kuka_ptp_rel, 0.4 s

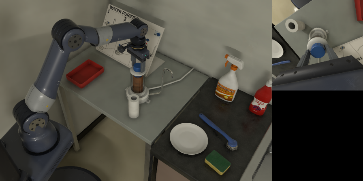R joints 29 43 60 0 77 -3, 542 -264 213, 1 -1 -100, 43 90 0, 55. Torso joints 533. Camera -407 -650 1109, 64 27 -72, 39 -92 1

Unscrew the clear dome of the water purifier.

PTP_REL {A1 0.13, A2 0.01, A3 0.05, A4 0.29, A5 -0.23, A6 51.14}
